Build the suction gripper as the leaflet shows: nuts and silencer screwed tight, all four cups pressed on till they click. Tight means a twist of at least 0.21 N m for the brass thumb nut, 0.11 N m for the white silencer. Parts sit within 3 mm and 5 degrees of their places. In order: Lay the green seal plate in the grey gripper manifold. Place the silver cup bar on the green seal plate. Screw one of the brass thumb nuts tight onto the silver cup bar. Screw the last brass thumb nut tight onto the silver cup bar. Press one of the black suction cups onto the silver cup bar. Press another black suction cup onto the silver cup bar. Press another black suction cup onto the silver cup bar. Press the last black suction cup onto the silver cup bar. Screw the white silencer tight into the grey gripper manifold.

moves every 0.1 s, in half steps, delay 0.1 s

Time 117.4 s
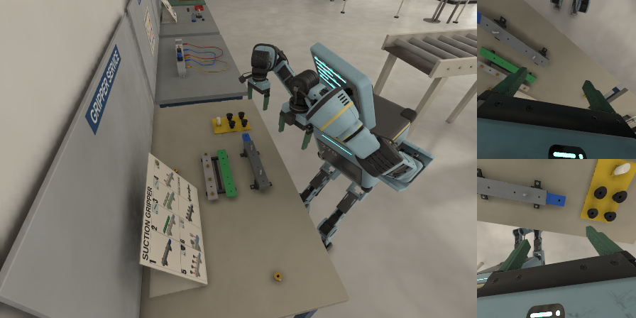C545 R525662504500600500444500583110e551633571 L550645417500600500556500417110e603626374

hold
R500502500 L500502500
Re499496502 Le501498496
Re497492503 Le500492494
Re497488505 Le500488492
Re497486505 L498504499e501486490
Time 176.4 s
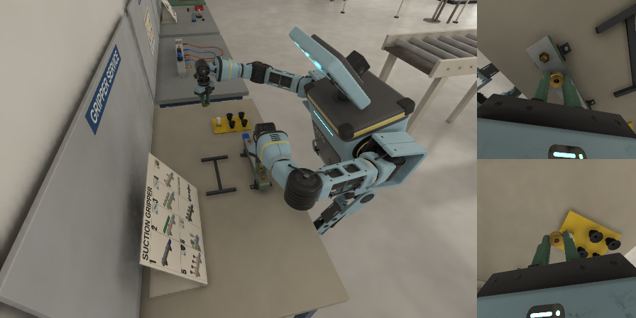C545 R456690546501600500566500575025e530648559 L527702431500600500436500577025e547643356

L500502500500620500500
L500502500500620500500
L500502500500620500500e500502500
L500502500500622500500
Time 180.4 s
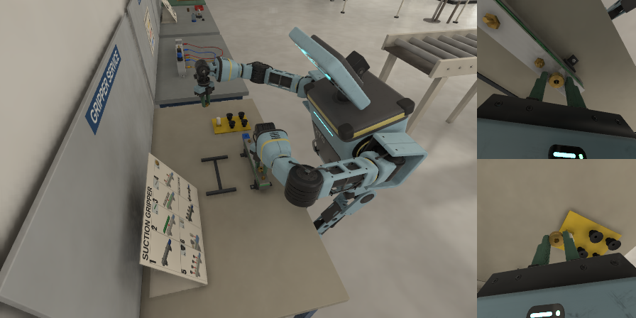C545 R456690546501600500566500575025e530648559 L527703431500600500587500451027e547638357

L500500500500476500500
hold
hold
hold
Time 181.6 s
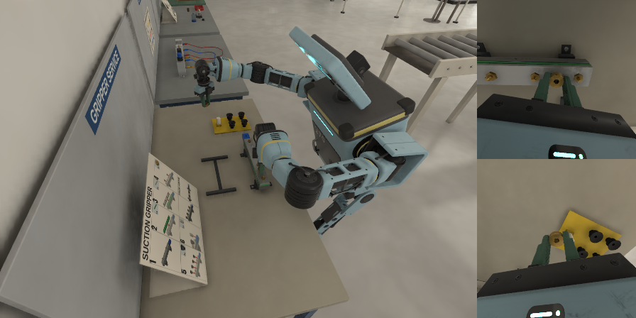C545 R456690546500600500566500575025e530648559 L527703431500600500467500405025e547640356

L500502500500614500500
L500502500500614500500e500502498
L500500500500614500500
L500500500500616500500
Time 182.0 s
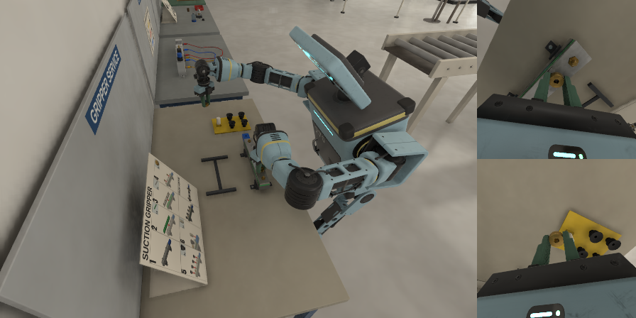C545 R456690546501600500566500575025e530647559 L527703431500600500413500451025e547641356

L500500500500616500500
L500500500500614500500e500502500
L500502502500614500500
L500502502500616500500
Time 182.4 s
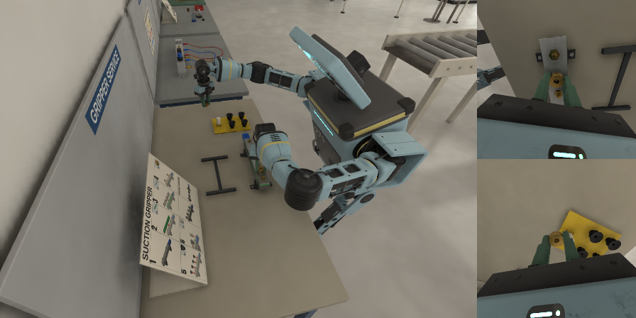C545 R456690546501600500566500575025e530647559 L527703431500600500410500544025e547642356

R500500500 L500502500500614500500e500502498
L502502500500614500500
L502502500500614500500
L502500500500614500500e500502498
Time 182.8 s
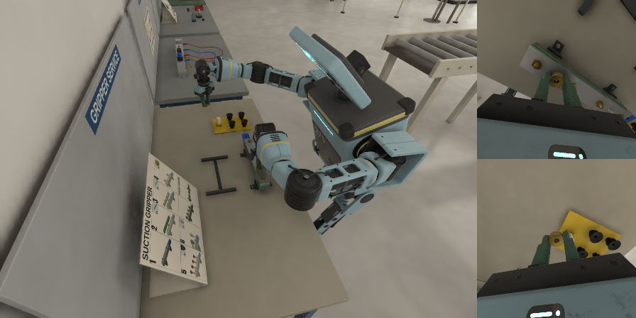C545 R456690546501600500566500575025e530647559 L527703431500600500463500593025e547643356

L502500500500614500500
L502500500500616500500
L502500500500614500500e500502498
L502500500500614500500
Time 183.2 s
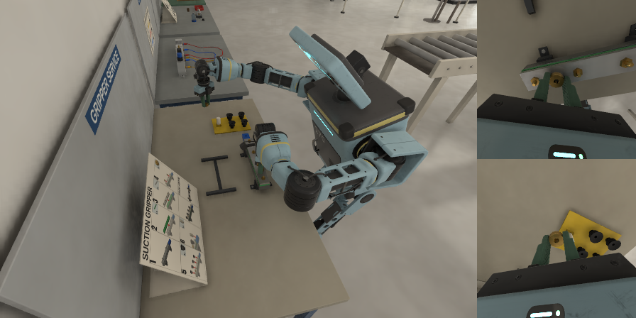C545 R456690546501600500566500575025e530647559 L527703431500600500545500589025e547644356

L502500500500614500500
L502500500500608500500e500502500
L502500498500570500500
L500500498500524500514
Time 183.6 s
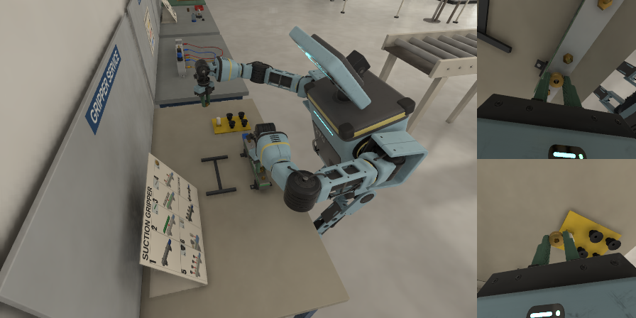C545 R456690546501600500566500575025e530647559 L527703431500600500593500537028e547644356

L500500498500504500510
L500500500
hold
L500500500500492500500
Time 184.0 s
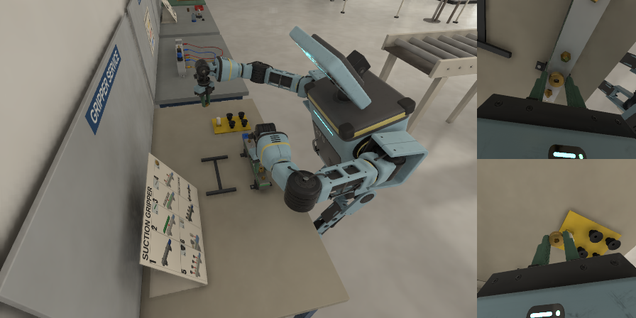C545 R456690546501600500566500575025e530647559 L527703431500600500593500537035e547644356

L500500500500452500500
L500500500500410500500e500496500
L500500500500390500500
L500500500500386500500
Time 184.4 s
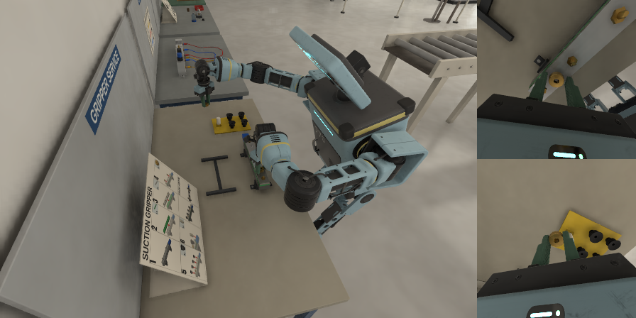C545 R456690546501600500566500575025e530647559 L527703431500600500561500579035e547644356

L500500500500384500500e500496502
L500500500500384500500
L500500502500386500500
L500500500500386500500e500494502
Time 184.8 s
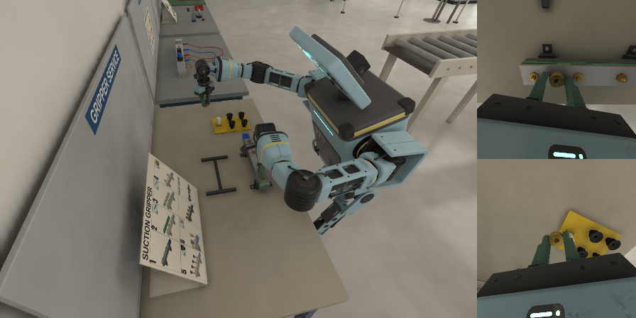C545 R456690546501600500566500575025e530647559 L527703431500600500471500596035e547644356

L500500500500386500500
L500500500500384500500
L500500500500386500500e500494500
L500500500500386500500
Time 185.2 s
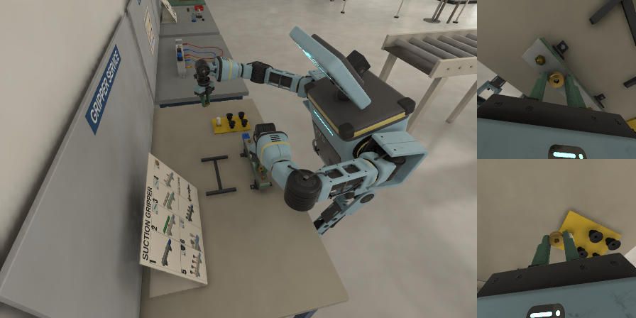C545 R456690546501600500566500575025e530648559 L527703431500600500414500551035e547643356

L500500500500386500500
L500500500500384500500e500494500
L500500500500386500500
L500500500500386500500
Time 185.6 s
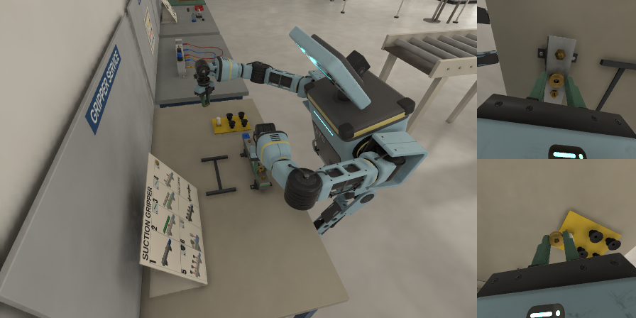C545 R456690546501600500566500575025e530648559 L527703431500600500409500459035e547642357

L500500500500386500500e500494500
L500500500500386500500
L500500500500386500500
L500500500500386500500e502490498
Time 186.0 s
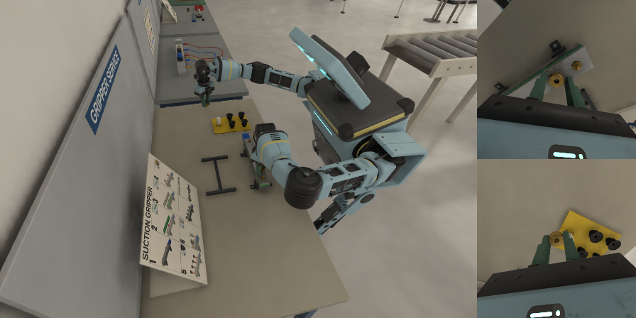C545 R456690546501600500566500575025e530648559 L527703431500600500460500408035e547641357

L500500500500386500500
L500498500500386500500
L502502498500386500500e500496498
L500500500500386500500
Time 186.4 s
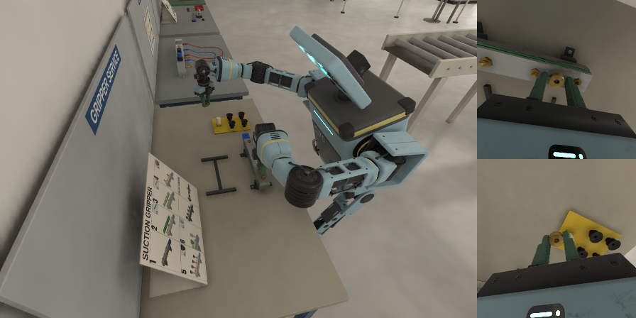C545 R456691546501600500566500575025e530648559 L527703431500600499552500414035e547639357

L500500500500386500500
L500500500500394500465e500494502
L500500500500432500500
hold
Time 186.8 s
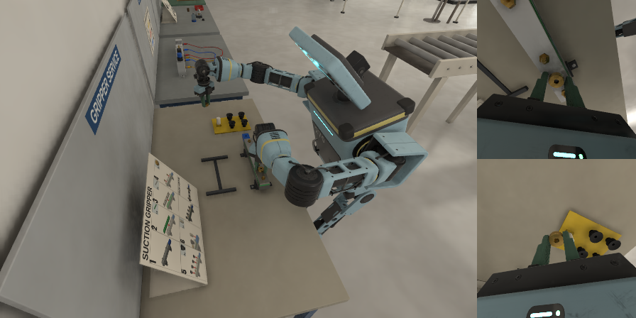C545 R456690546501600500566500575025e530648559 L527703431501600499591499459026e547638357

L500498500502496500500
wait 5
L500496500
hold
hold
L500496500500546502500
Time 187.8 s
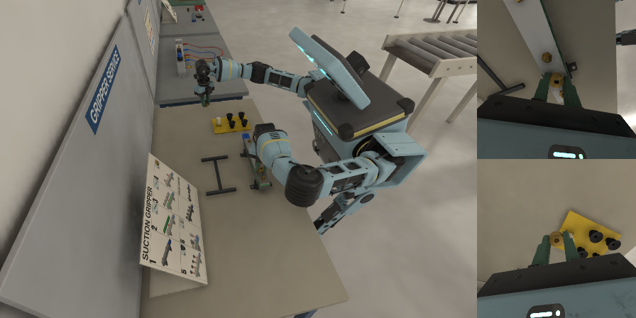C545 R456690546501600500566500575025e530648559 L527703431501600500592500460025e547639357

L500496500500594502500e500500500
L500496500500612500500
L500496500500614500500
L500498500500614500500e500502498
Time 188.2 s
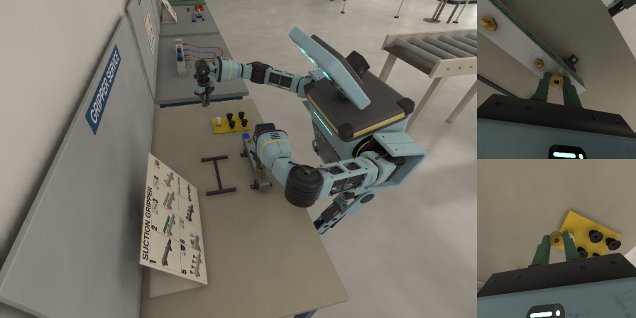C545 R456690546501600500566500575025e530648559 L527703431500600500549500413025e547640357

L500498500500614500500
L500498500500616500500
L500498500500616500500e500504498
L500498500500614500500
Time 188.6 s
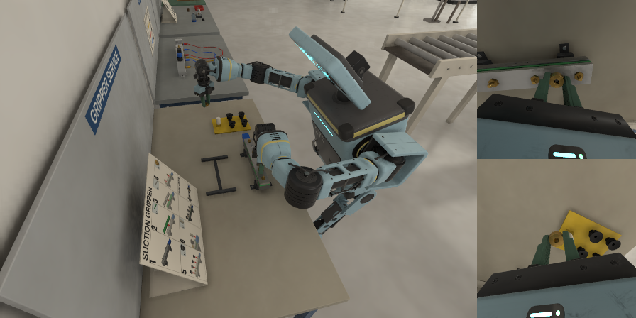C545 R456690546501600500566500575025e530648559 L527703431500600500457500410025e547641357

L500498500500614500500
L500498500500614500500e500502498
L500498500500614500500
L500498500500614500500
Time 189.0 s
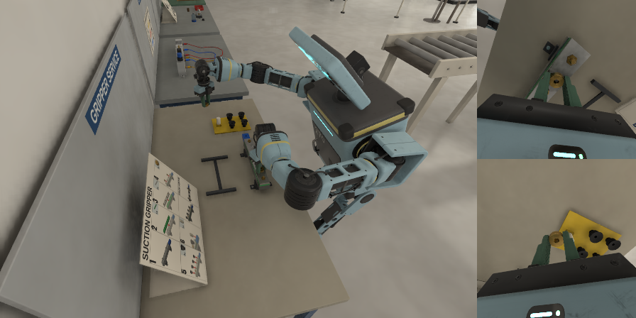C545 R456690546501600500566500575025e530648559 L527703431500600500408500462025e547642356

L500498500500614498500e500502500
L502498500500614498500
L502498500500616500500
L502498500500616500500e500500500
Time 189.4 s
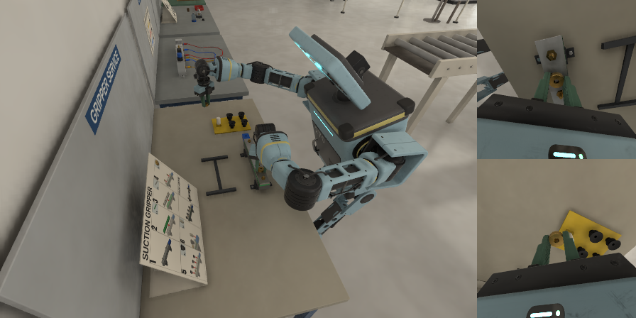C545 R456690546501600500566500575025e530648559 L527703431500600500410500543025e547643356

L502498500500616500500
L502498500500614500500
L502498500500614500500
L502498500500614500500e500498502
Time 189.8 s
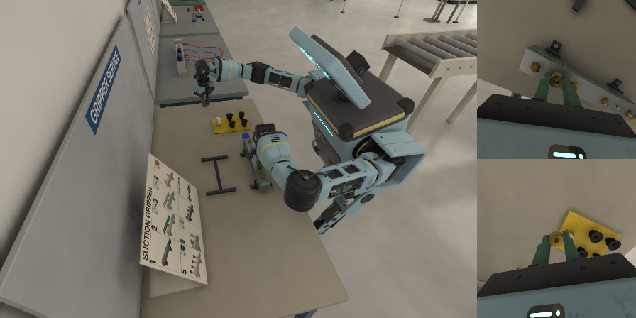C545 R455690546501600500566500575025e530648559 L527703431500600500483500599025e547644356

L502498500500614500500
L502498500500614500500
L502498500500614500500e500500502
L502496500500614500500
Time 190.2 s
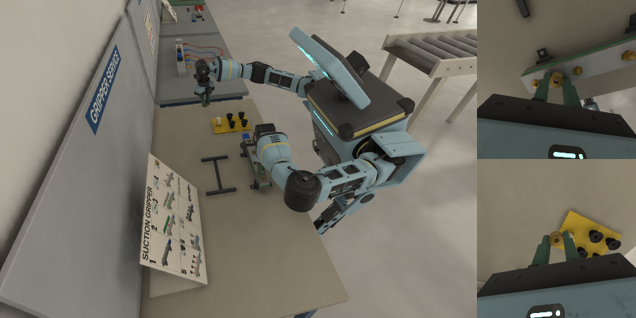C545 R455690546501600500566500575025e530648559 L527703431500600500554500584025e547644356

L502496500500606500500
L502496500500568500500
L502496500500526500514
L502496500500504500510
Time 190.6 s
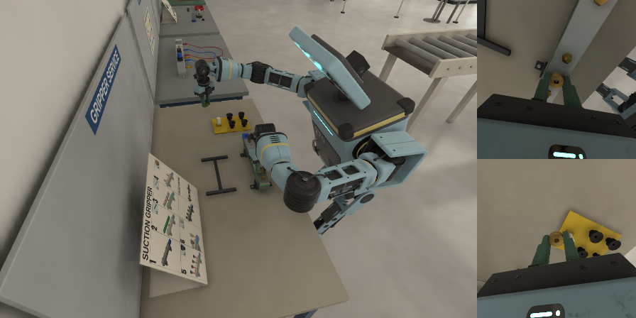C545 R455690546501600500566500575025e530648559 L527703431500600500593500538025e547645356

hold
hold
L498502498500492500500
L498502500500454500500e500494500
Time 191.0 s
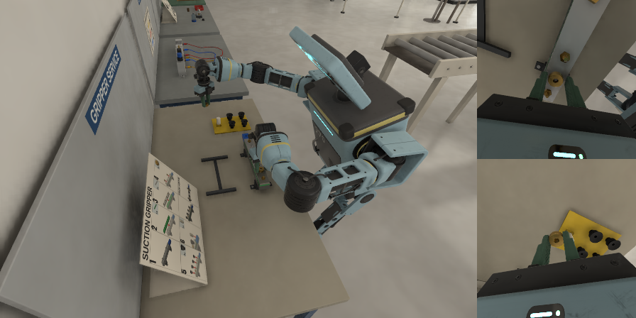C545 R456690546501600500566500575025e530648559 L527703431500600500592500539035e547645356

L500502500500412500500
L500500500500390500500
L500500500500386500500e500496500
L500498500500386500500
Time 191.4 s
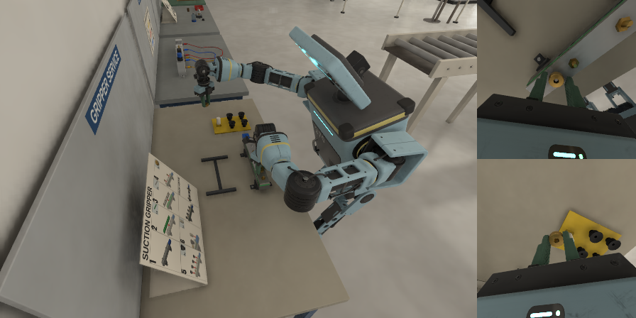C545 R456690546501600500566500575025e530648559 L527703431500600500552500586035e547644356

L500498500500386500500
L502500500500384500500e500494502
L500500500500384500500
L500500500500386500500
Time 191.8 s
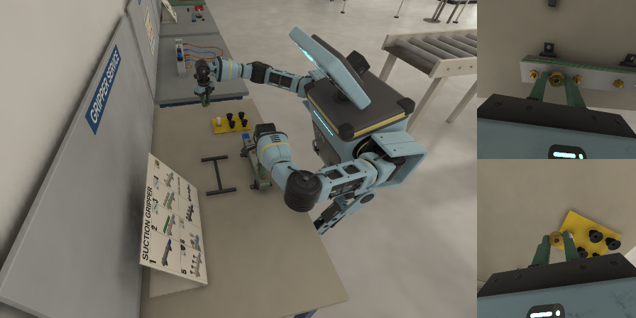C545 R456690546501600500566500575025e530648559 L527703431500600500460500592035e547643356

L500500500500386500500e500496502
L500500500500388500500
L500500500500386500500
L500500500500384498500e500494502
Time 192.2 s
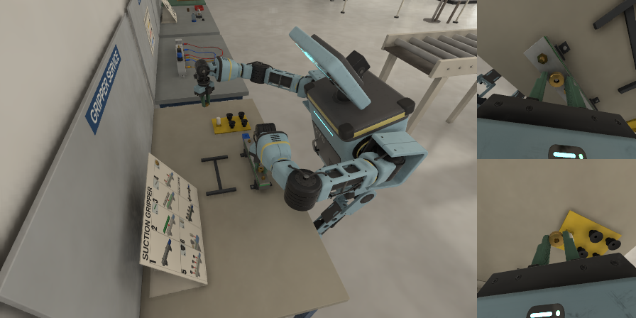C545 R456690546501600500566500575025e530648559 L527703431500600500405500531035e547643356

L500500500500384500500
L500500500500386500500
L500500500500386500500e500496502
L500500500500386500500
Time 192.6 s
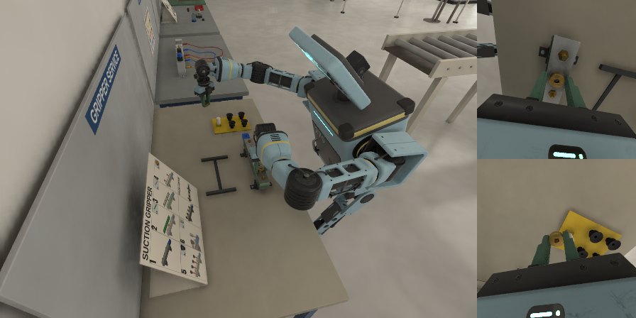C545 R456690546501600500566500575025e530648559 L527703431500600500409500459035e547642356

L500500500500386500500
L500500500500386500500e500492500
L500500500500384500500
L500500500500386500500
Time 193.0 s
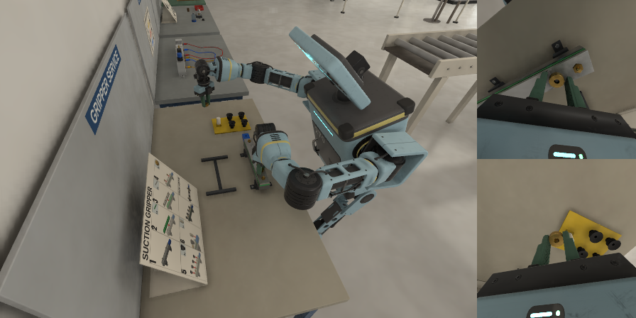C545 R456690546501600500566500575025e530648559 L527703431500600500470500404035e547641357

L500500500500386500500e502490498
L500500500500386500500
L500498500500384500500
L500502498500386500500
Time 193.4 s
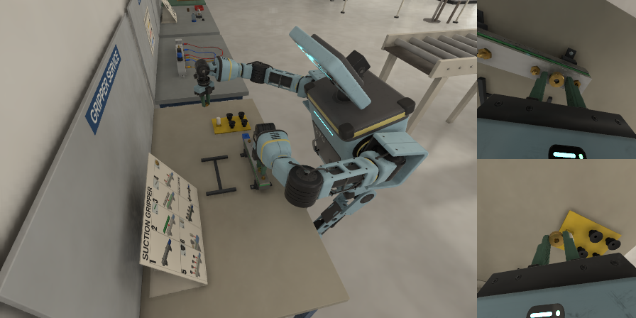C545 R456690546501600500566500575025e530647559 L527703431500600500552500415035e547639357

L500500500500394500465e500492498
L500500500500434500500
L500498500500476500500
hold
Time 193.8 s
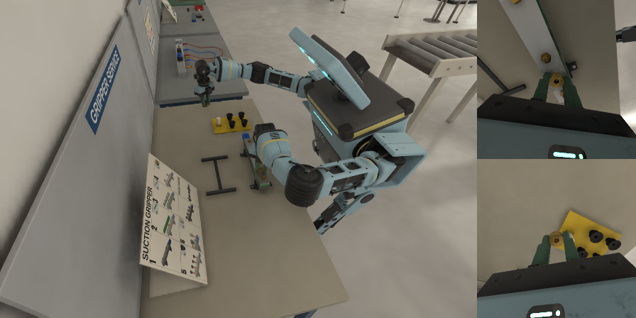C545 R456690546501600500566500575025e530648559 L527703431500600500592499460025e547639357

hold
hold
L500498500500548500500
L500498500500594500500
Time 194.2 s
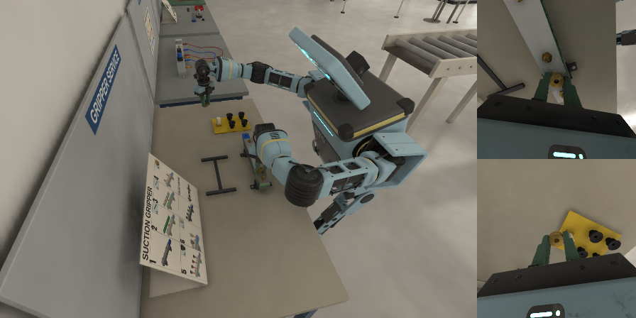C545 R456690546501600500566500575025e530648559 L527703431500600500586499449025e547639357

L500498500500612500500e500504498
L500498500500614500500
L500498500500614500500e500502498
L500498500500614500500
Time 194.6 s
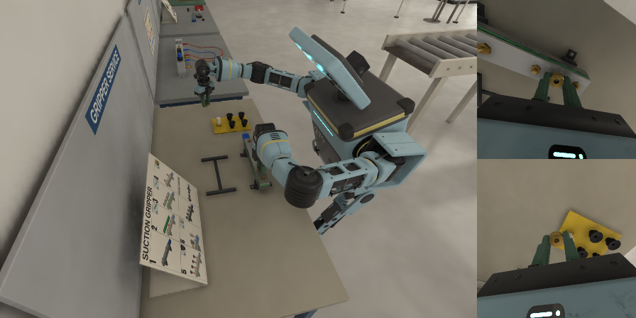C545 R456690546501600500566500575025e530648559 L527703431500600500520500402025e547640357

L500498500500616500500
L500498500500614500500e500502498
L500498500500616498500
L500498500500614498500
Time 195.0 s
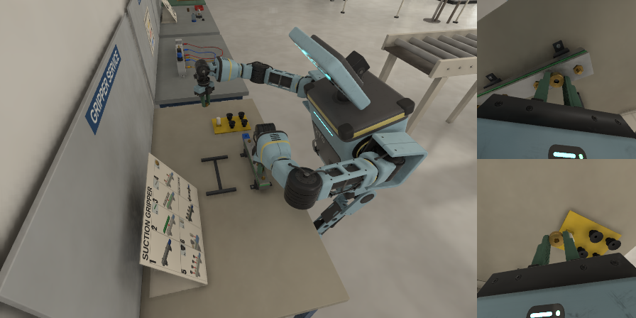C545 R456690546501600500566500575025e530648559 L527703431500600500431500427025e547642357

L500498500500614500500e500502500
L500498500500614500500
L500498500500614500500
L500498500500614500500e500500500
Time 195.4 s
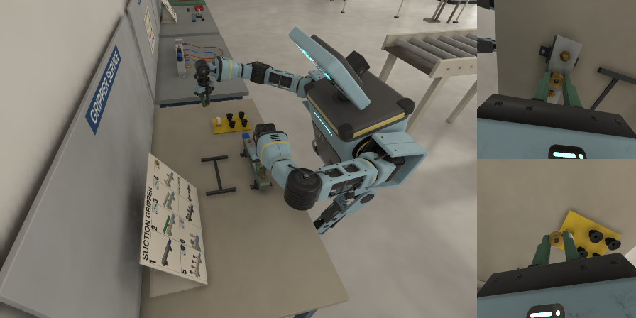C545 R456690546501600500566500575025e530648559 L527703431500600500400500493025e547643356

L500498500500614498500
L502498500500614498500
L502498500500614500500e500502500
L502498500500614500500
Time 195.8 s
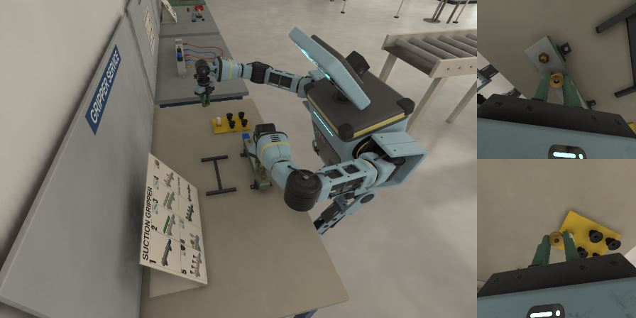C545 R455690546501600500566500575025e530648559 L527703431500600500428500570025e547643356

L502498500500614500500
L502498500500616500500e500500500
L502498500500614500500
L502498500500616500500
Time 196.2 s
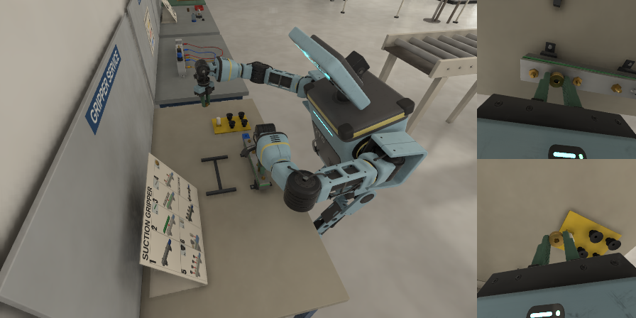C545 R455690546501600500566500575025e530648559 L527703431500600500504500600025e547644356

L502498500500616500500e500500502
L502498500500616500500
L502498500500614500500
L502498498500606500500e500500500
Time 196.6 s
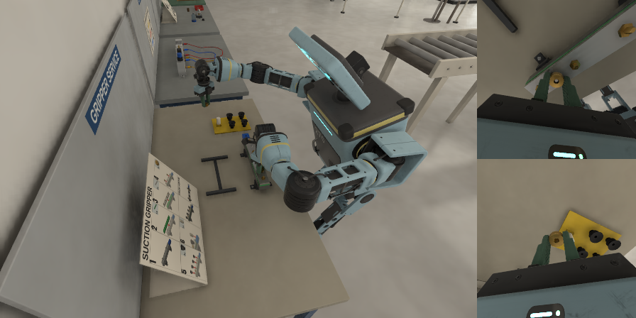C545 R456690546501600500566500575025e530648559 L527703431500600500584500554025e547645356

L502498498500566500500
L502498498500526500515
L500498500500504500510
L500500500
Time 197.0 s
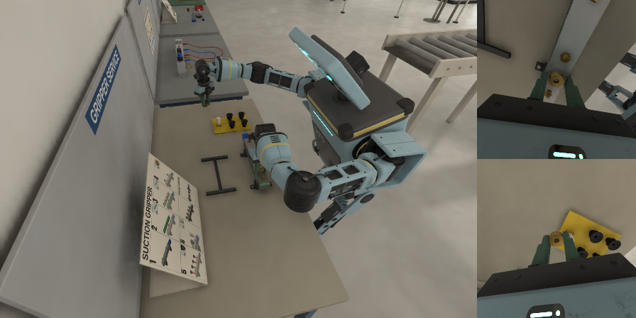C545 R456690546501600500566500575025e530648559 L527703431500600500593500537035e547645356

hold
L500500500500492500500
L500500500500452500500
L500500500500410500500
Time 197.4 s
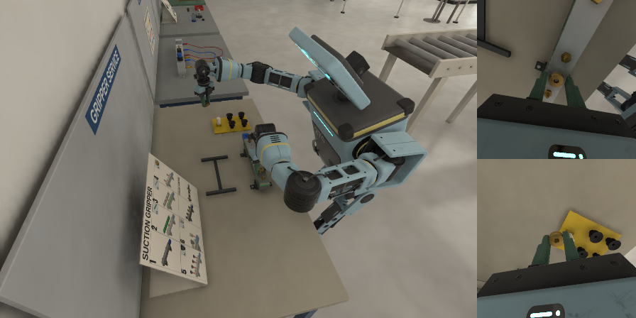C545 R456690546501600500566500575025e530648559 L527703431500600500587500550035e547645356

L500500500498390500500e500494502
L500500500498384500500
L500500500500384500500
L500500500500384500500e500496498
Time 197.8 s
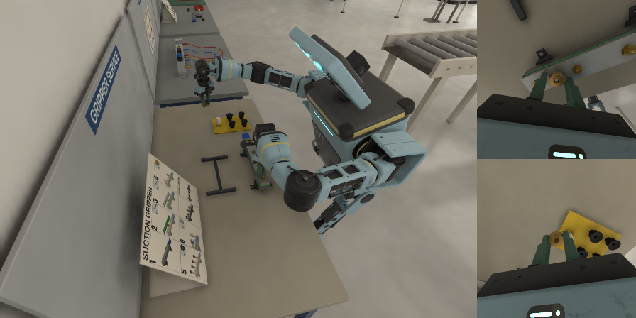C545 R456690546501600500566500575025e530648559 L527703431500600500521500598035e547645356

L500500500500384500500
L500500500500384500500
L500500500500384500500e500494502
L500500500500384500500
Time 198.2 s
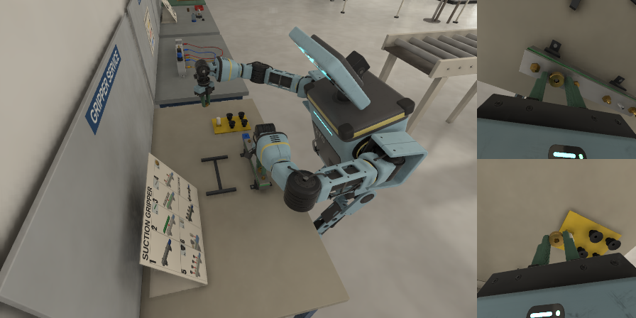C545 R456690546501600500566500575025e530648559 L527703431500600500440500580035e547644356

L500500500500384500500
L500500500500384500500e500496500
L500500500500386500500
L500498500500384500500
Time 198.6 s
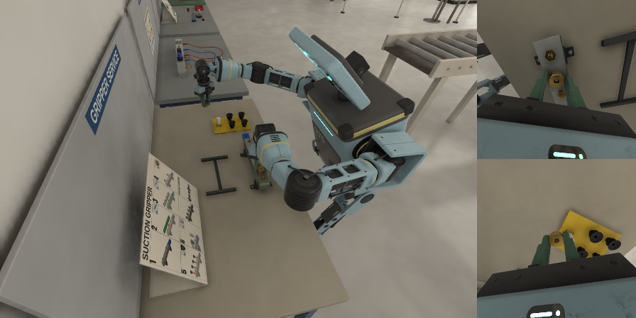C545 R456690546501600500566500575025e530648559 L527703431500600500400500507035e547643356

L500500500500384500500e499494504
L500500500500384500500
L500500500500384500500
L500500500500384500500e502490498
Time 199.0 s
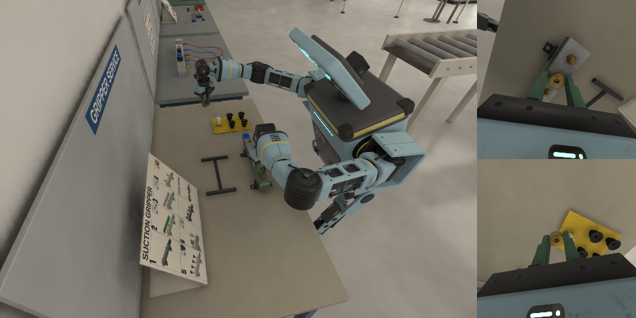C545 R456690546501600500566500575025e530648559 L527703431500600500437500422035e547642356

L500500500500384500500
L500498500500384500500
L500502500500384498500
L500500500500392500465e500492500
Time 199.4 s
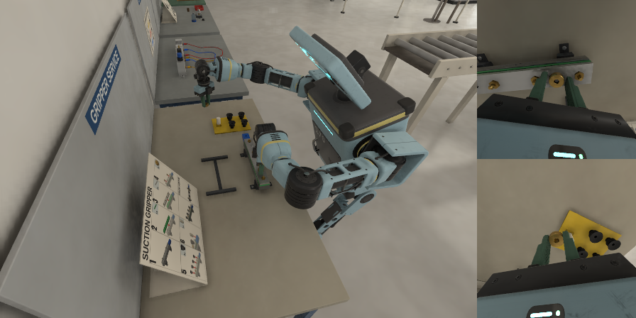C545 R456691546501600500566500575025e530648559 L527703431500600500507500400035e547641357

L500500500500432500500
L500498500500474500500
hold
hold
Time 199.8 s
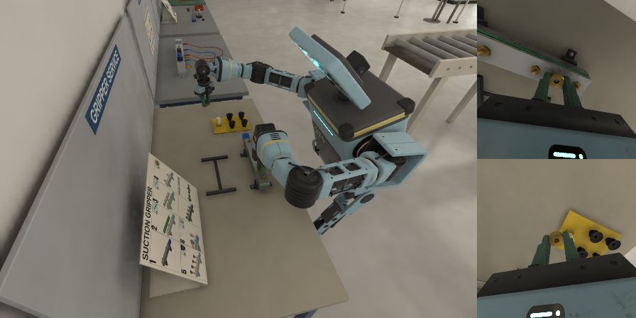C545 R456690546501600500566500575025e530648559 L527703431500600500537500407025e547640357

hold
L500498500500544500500
L500498500500588500500
L500498500500606500500e500504498
L500498500500604500500
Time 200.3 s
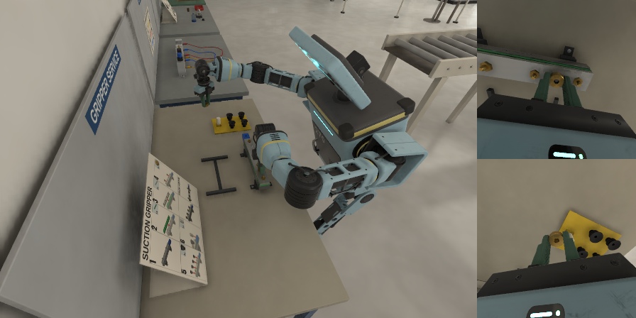C545 R456690546501600500566500575025e530648559 L527703431500600500497500400025e547641357

L500498500500606500500
L500498500500606500500e500500500
L500498500500608500500
L500498500500608500500
